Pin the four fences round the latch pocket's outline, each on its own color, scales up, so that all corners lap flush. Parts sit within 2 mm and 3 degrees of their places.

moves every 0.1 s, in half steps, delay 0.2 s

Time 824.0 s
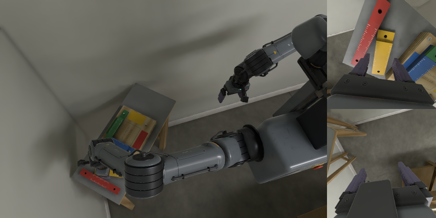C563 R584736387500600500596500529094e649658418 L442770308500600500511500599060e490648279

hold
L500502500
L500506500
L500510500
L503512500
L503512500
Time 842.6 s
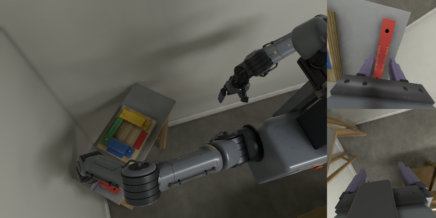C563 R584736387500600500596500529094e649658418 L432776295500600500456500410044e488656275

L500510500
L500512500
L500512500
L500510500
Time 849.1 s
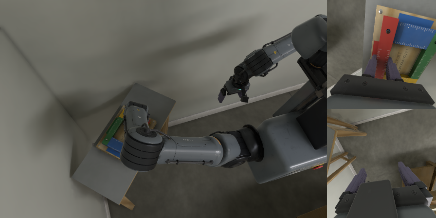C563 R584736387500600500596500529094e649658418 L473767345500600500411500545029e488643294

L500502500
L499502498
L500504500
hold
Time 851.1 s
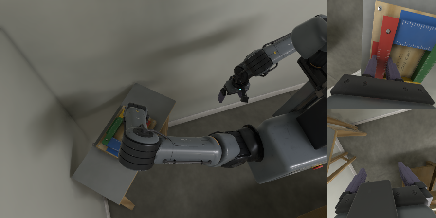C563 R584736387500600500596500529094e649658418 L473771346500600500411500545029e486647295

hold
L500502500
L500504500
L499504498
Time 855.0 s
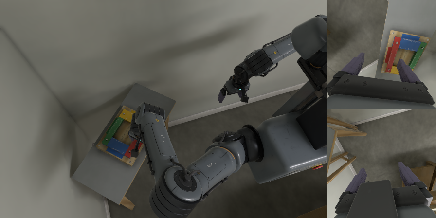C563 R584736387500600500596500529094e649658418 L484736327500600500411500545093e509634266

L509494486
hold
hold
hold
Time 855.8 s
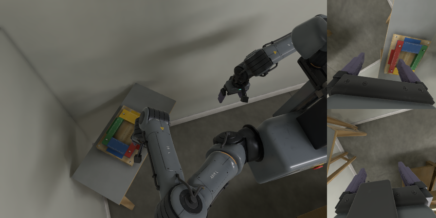C563 R584736387500600500596500529094e649658418 L487734323500600500411500545093e512638257

hold
hold
hold
hold
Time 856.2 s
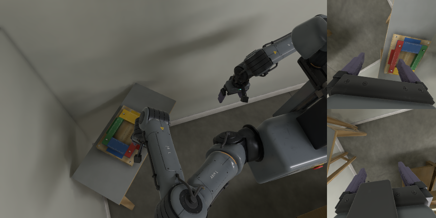C563 R584736387500600500596500529094e649658418 L487734323500600500411500545093e512638257

done
